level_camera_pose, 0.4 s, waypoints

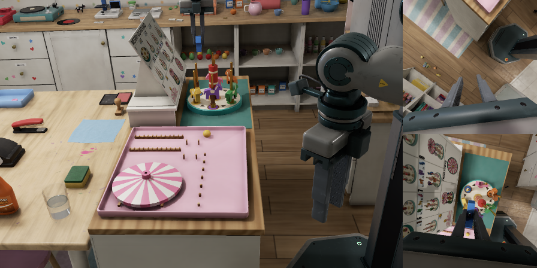R -36 520 1632, 0 100 -1, 100 0 -3, 20. L 193 475 551, 0 100 0, 71 0 71, 42. Base. Camera 1570, -3 50 86, 100 5 0
R491630658500600499600500497020 L548619388500600500571500571042 B500500500

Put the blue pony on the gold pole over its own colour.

R489646669500600500583500445000
